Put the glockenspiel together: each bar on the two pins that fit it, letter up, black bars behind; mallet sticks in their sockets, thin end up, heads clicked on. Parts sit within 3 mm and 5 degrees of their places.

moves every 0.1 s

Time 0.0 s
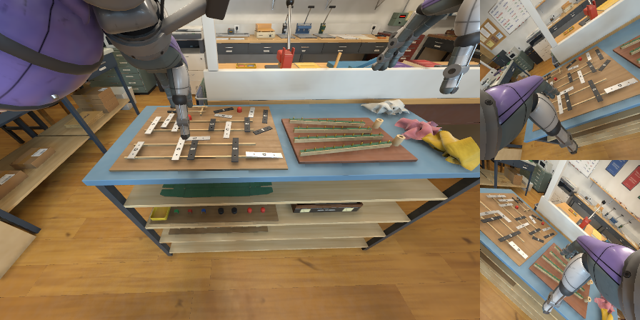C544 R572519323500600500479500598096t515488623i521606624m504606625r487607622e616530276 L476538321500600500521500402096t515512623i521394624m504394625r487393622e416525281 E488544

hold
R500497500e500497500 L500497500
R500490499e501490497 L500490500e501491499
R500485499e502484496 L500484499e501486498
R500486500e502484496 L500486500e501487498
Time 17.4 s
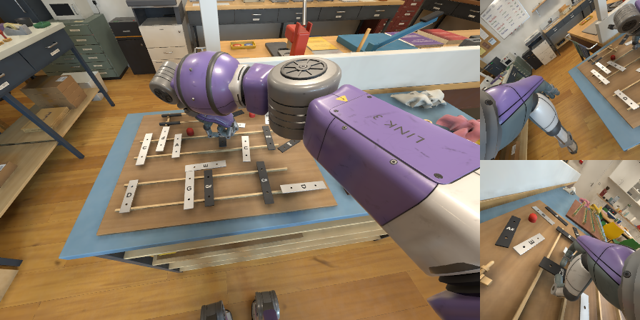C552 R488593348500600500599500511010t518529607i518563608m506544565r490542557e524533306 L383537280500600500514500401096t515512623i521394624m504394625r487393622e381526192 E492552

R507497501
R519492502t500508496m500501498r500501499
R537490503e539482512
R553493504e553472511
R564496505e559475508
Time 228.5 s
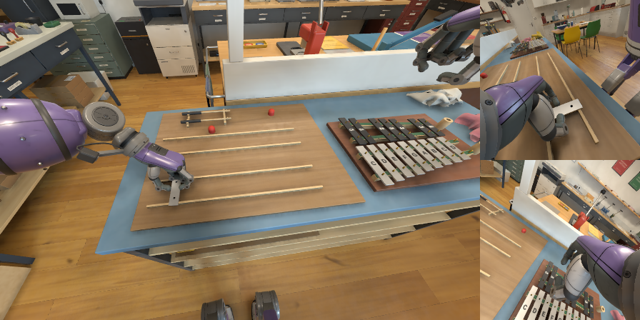C552 R595537330500600500486500599017t517525606i517569608m507544574r490540566e627519245 L458598302506593465401502489011t517471606i518436608m506455563r490456556e390531264 E492552

L500494500t500503500i500497500
L500490500t500503500i500496500m500501503r500501502
L500487500m500501506r500501505
L499485500m500500506r500501505
L493480501500499501500m500500506r500501505
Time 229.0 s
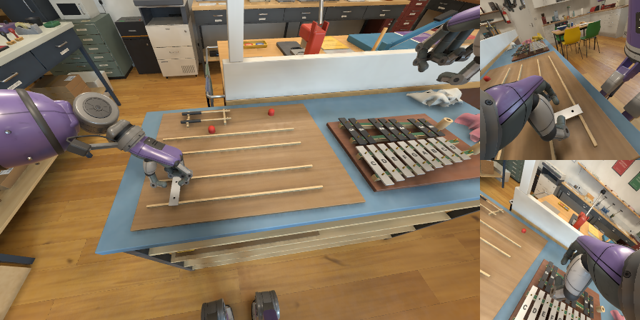C552 R595537330500600500486500599017t517525606i517569608m507544574r490540566e627519245 L458592302506593465401502489016t517474606i518431608m506455569r490458561e390529263 E492552

L485473502501495501500t500501501m500501505r500501504e492486487
L471467503503485502500m500501504r500502504e482483468
L458465504505473503500e475484449
L447464504506467504500m500500501
L443461504507465504500r500500501
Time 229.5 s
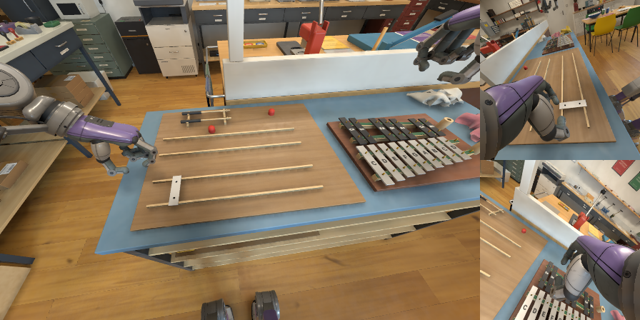C552 R595536330500600500486500599017t517525606i517569608m507544574r490540566e627519245 L439575304513596476412500452016t517475607i518431608m506456574r490460565e381522244 E492552

L442461501507466505500
L442461498506466505500
L443462493505466506500
L443461490504465507500
L445461485502465508500
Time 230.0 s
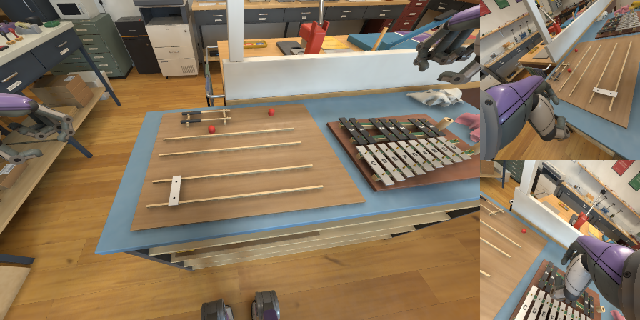C552 R595536330500600500486500599017t517525606i517569608m507544574r490540566e627519245 L410555302513599494456500410016t517475607i518431608m506456574r490460566e377525216 E492552

L447461482501466508500
L448463480501466509500
L451465480501468509500
L461471483500474507500
L471479488500482505500
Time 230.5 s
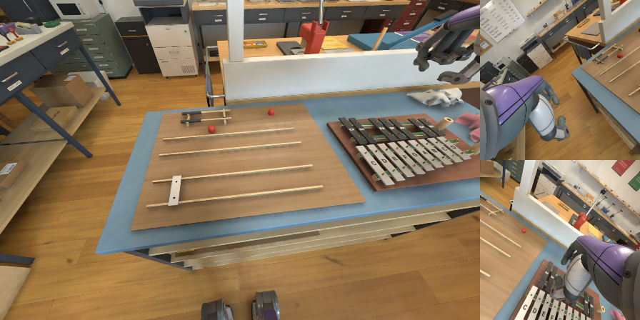C552 R595536330500600500486500599017t517525606i517569608m507544574r490540566e627519245 L386538293502600500508500400016t517475607i518431608m506456574r490460566e378528206 E492552

L485489495500491503500
hold
L500500500
hold
R498500500
R488498499501497500500
